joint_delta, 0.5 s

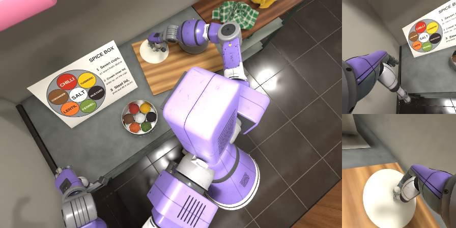R joints 110 65 -111 80 -107 27 -151, 582 -411 30, 0 0 -100, 100 0 0, 7, tips 15 31 125, 16 62 126, 6 44 67, -10 42 59. L joints 48 83 15 134 83 -93 42, 391 317 325, 0 0 -100, -100 0 0, 96, tips 15 12 123, 21 -106 124, 4 -106 125, -13 -107 122. Torso joints 408. Base. Camera 180 131 1060, 9 -24 -97, -84 -54 5

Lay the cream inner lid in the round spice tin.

R513510506514504518494493t500506499i501495499m500500500r500500500
